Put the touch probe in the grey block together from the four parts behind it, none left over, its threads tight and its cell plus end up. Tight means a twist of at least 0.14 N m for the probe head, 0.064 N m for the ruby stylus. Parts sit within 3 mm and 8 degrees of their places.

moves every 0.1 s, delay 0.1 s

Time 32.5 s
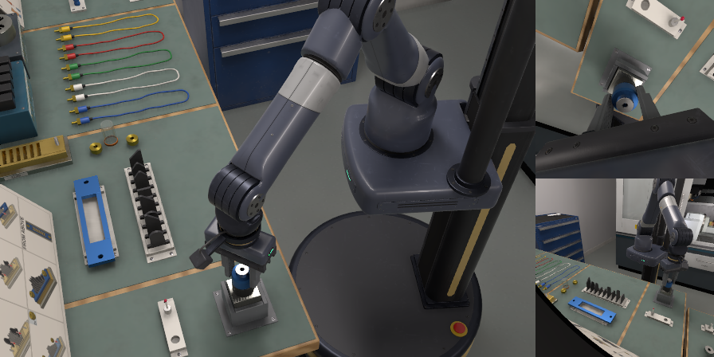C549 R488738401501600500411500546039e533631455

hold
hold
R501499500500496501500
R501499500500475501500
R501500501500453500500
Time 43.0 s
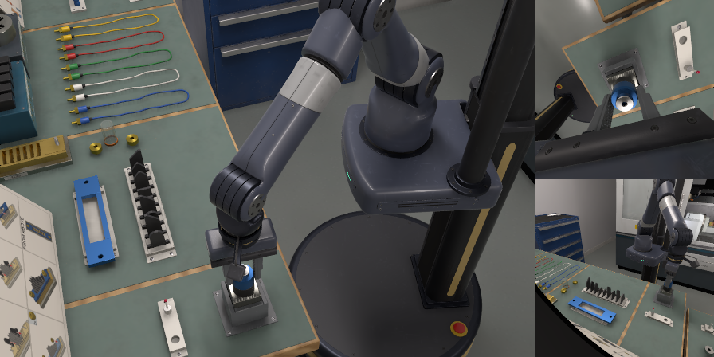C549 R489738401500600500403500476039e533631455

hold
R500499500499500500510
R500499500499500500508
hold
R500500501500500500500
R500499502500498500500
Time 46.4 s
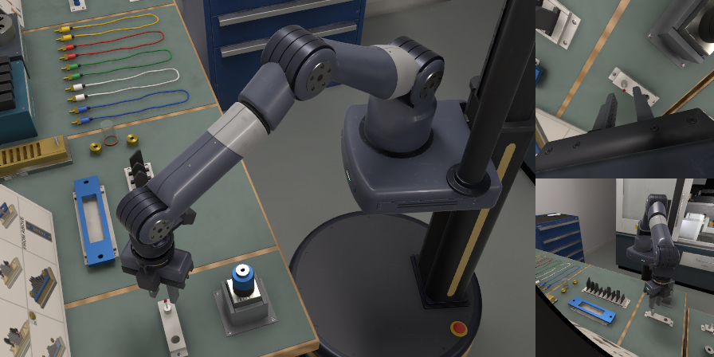C549 R453747396500600500595500469028e512655449

R500520502
R501522501
R501518501
R501512501
R501507501
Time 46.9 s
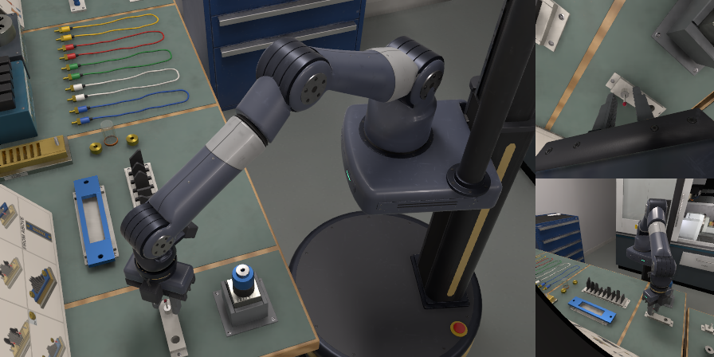C549 R453757397501600500595500469028e510659447

R501504501
hold
hold
R501499501500500501472
hold
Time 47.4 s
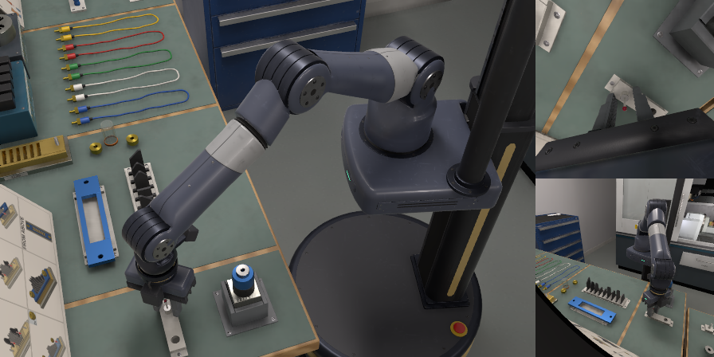C549 R453759397500600500595500469028e509660447

hold
hold
hold
hold
R500491501500487500500
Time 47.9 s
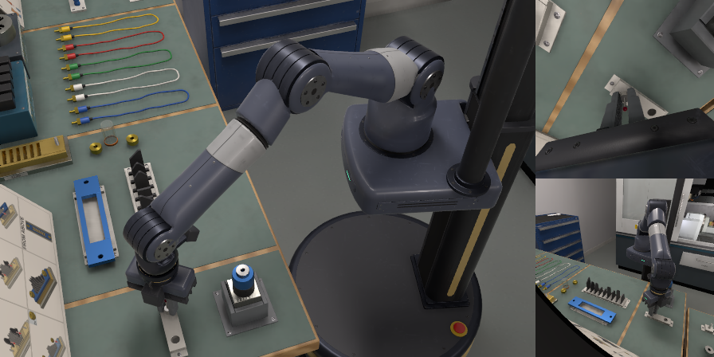C549 R453759397500600500595500469012e509660447

R502483501500472500500
R508475502500459500500
R516470502500450499500
R525464503500447500500
R533460505500446500500
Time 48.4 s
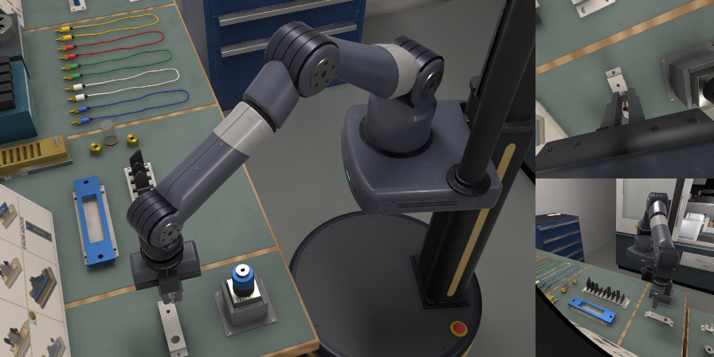C549 R458748397500600500593500536012e513653449

R539457506501445500500
R541459506501445500500
R541464506501446500500
R540470506501445499500
R534482505501445499500
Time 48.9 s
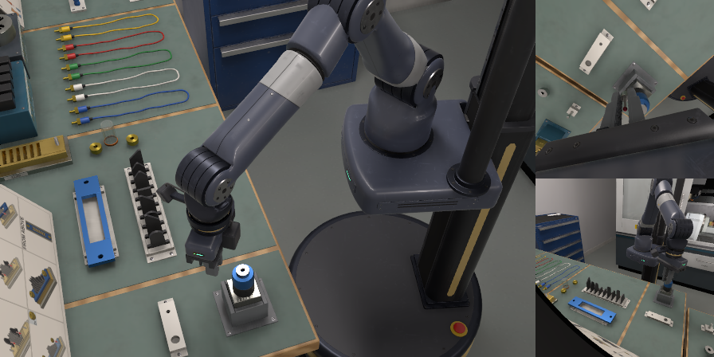C549 R479726400499600500516500599012e529633456

R526494504500447499500
R516504502500456499500
R507508501500466500500
R502507501500481500500
hold
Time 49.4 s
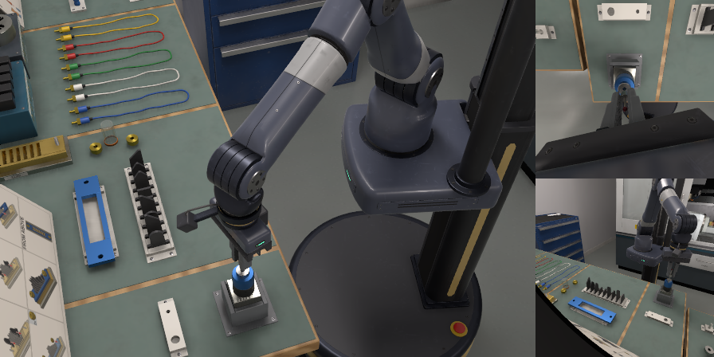C549 R489726401500600500438500579012e536627459

hold
hold
R500500500
R500502500
R500504500
R501504501
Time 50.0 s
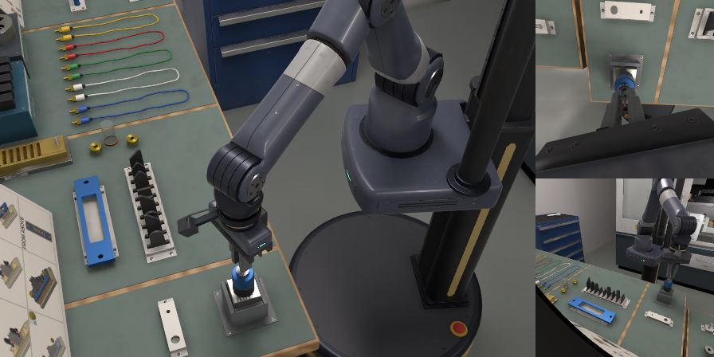C549 R488727401500600500438500578012e536628459

R501504501
R500504501
R500503501
R501502501
R501502501
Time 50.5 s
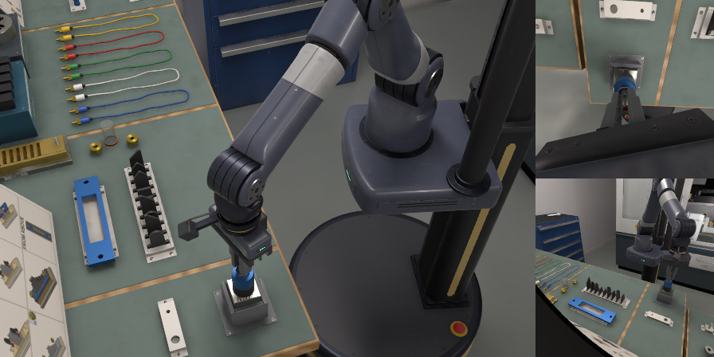C549 R488729401500600500438500578012e535628458

hold
hold
R501501501500523500500
R501501501500546500500
R501501501499555500500
R501501501499555500500
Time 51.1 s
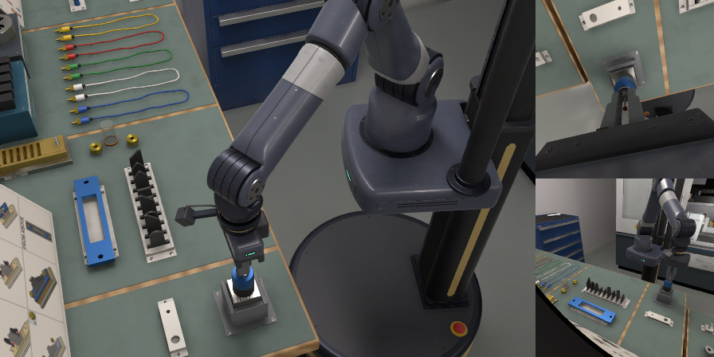C549 R488729401500600500488500599012e535628458

R501501501500555500500
R501501501500556500500
R501501501499556500500
R501501500499555500500
R501500500499555500500
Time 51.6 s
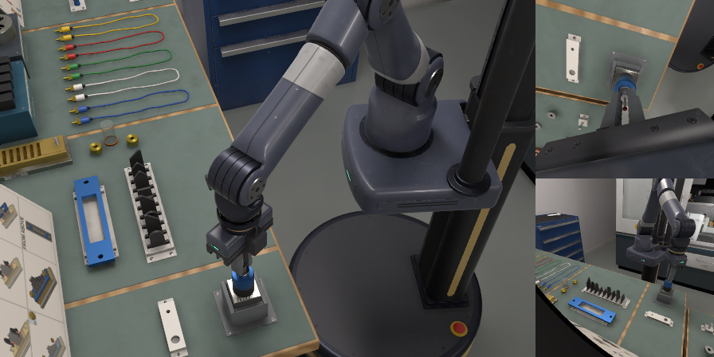C549 R488729401500600500573500569012e535628458

R501500500499553500500
R501500500499540500500
R500500500499527500500
R500500500499520500500
R500500500500518500500
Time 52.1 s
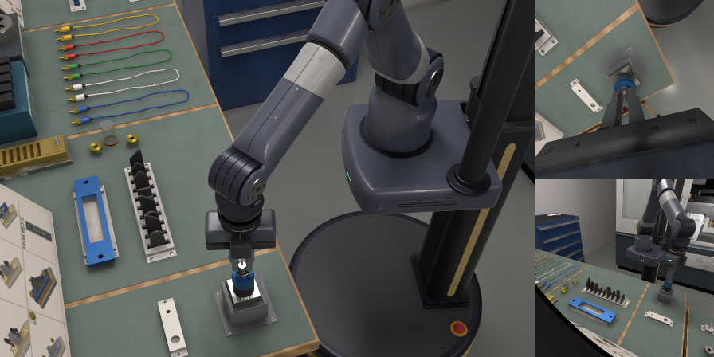C549 R489729401500600500600500500012e535628458

R500500500500519500500
R500500500499521500500
R500500500499534500500
R500500500499548500500
R500500500499555500500
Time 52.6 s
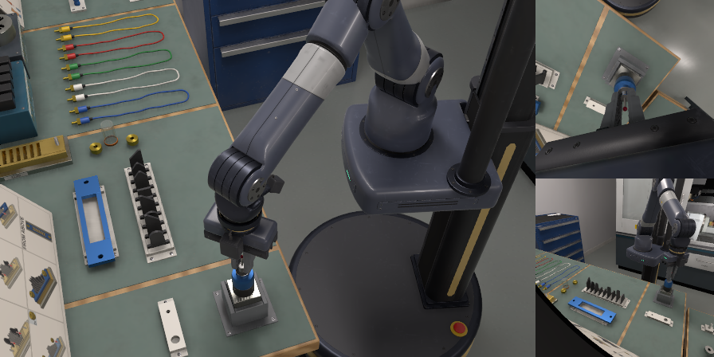C549 R489729401500600500588500452012e535628458

R500500500499555500500
R500500500499556500500
R500500500499556501500
R500500500499556501500
R500500500499556500500
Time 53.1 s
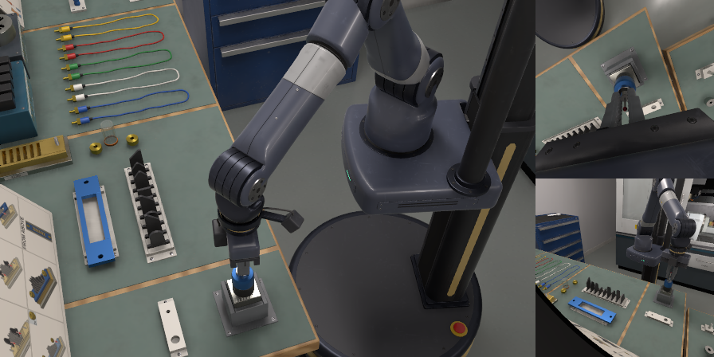C549 R489729401500600500503500400012e535628458

R499500500499556500500
R499500501499555500500
R500500501499555500500
R500500501499555500500
R500500501500556500500
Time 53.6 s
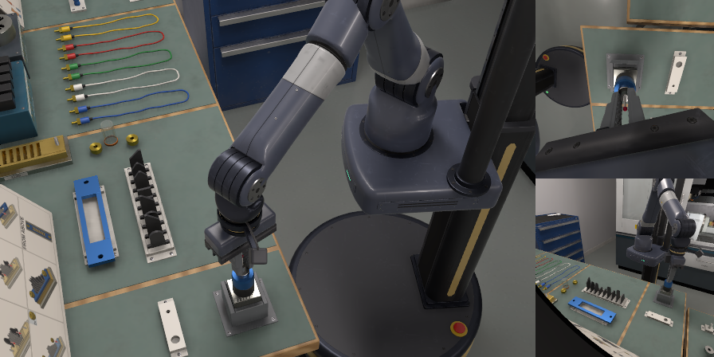C549 R489729400500600500415500448012e535628458

R500500501500555500500
R500500501500555501500
R500500501500551500500
R500500501500532500500
R500500501500512500500
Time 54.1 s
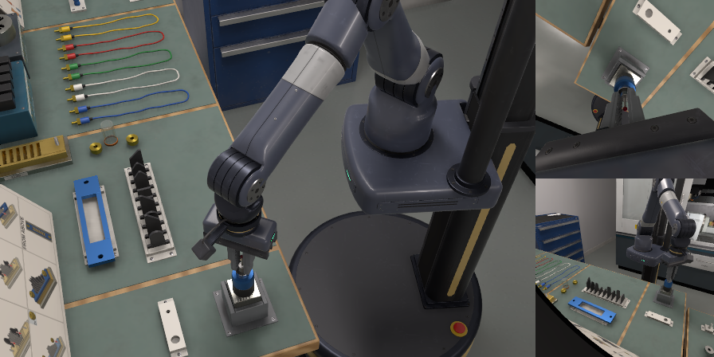C549 R488730400500600500410500544012e535629458

hold
hold
R501500501500499500510
R501500501500499500509
hold
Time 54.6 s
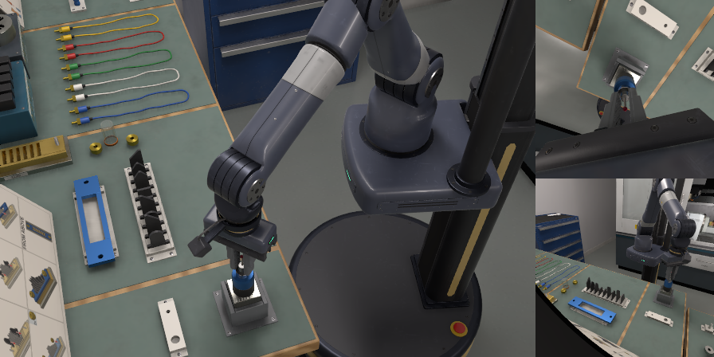C549 R489730400501600500411500546020e535629458

R500499501
R500499501500496500500
R500499501500476500500
R501499501500453500500
R501499502500442500500
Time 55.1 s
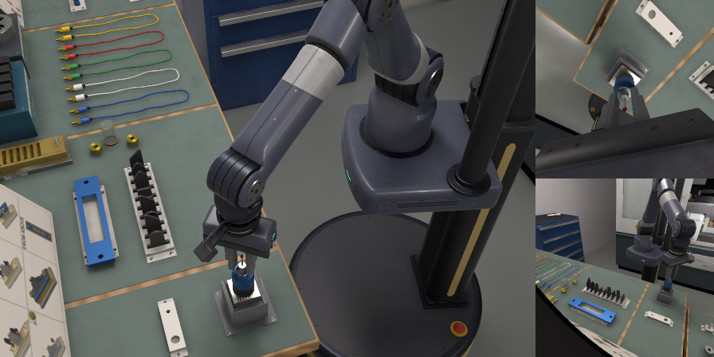C549 R488730400501600500402500521021e535629458

R501499501500442500500
R500499501500442500500
R500499501500441500500
R500499501500441500500
R501500501500440500500
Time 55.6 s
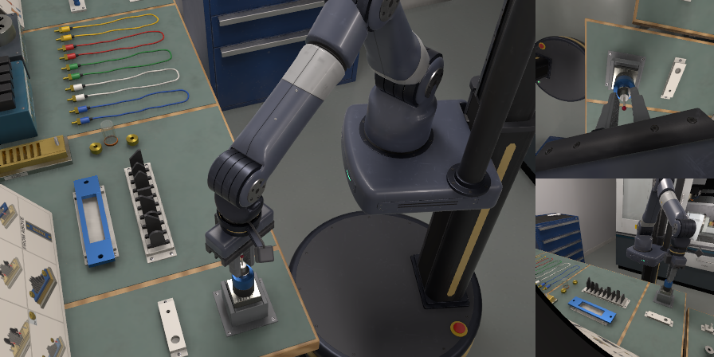C549 R488730401500600500447500415021e535628458

R501500501500441500500
R501499501500441500500
R500499501500441500500
R500499501500441500500
R500499501500441500500
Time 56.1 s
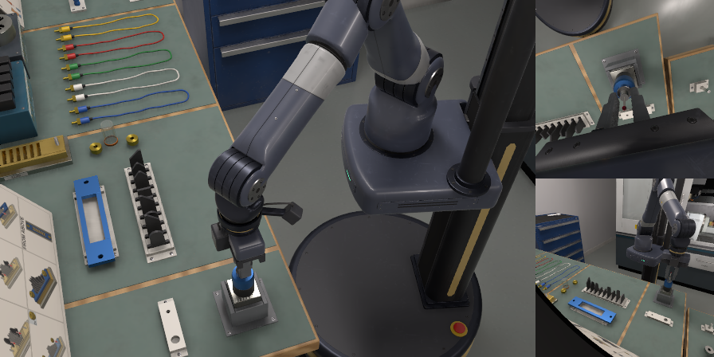C549 R488730401500600500543500410021e535628458

R501499501500440500500
R501500501500442500500
R501500501501441500500
R500499501501441500500
R500499501500441500500
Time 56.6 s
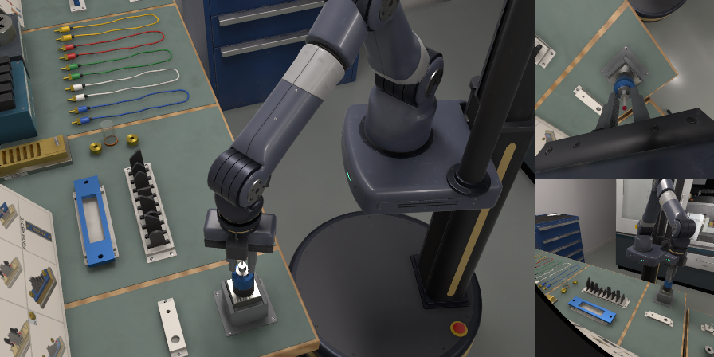C549 R489730401500600500600500499021e535628458

R500499501500440500500
R501499501500440500500
R501499501500442500500
R501499501500446500479
R500499501500466500500
